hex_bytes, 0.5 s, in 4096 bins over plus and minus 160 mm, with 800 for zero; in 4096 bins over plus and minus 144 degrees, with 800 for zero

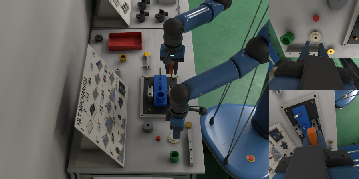R 109 1130 1140, 0 100 0, 99 0 -13, 21. L 119 1229 893, 0 100 0, 22 0 97, 30. Base. Camera 1286, -3 74 68, 100 4 0

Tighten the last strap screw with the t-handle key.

8037FC7A87FE7FF802E49800800800800800800AF0800800800
